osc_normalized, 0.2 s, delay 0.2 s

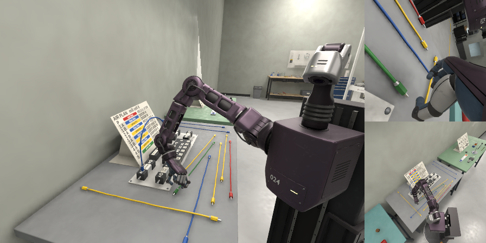R 336 -300 43, 30 26 -92, -64 77 1, 24, tips 13 13 91, 14 64 91, 5 36 63, -8 34 56, -18 33 50. Base. Camera 588 281 541, -40 -86 -31, -91 42 2

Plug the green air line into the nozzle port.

[-0.017, -0.016, -0.021, 0.000, 0.000, 0.000, 0.38, 0.000, 0.000, 0.000, 0.000, 0.006, 0.000, 0.000, 0.000, 0.000, 0.000, 0.000, 0.000, 0.000, 0.000, 0.000, 0.000, 0.000, 0.000]
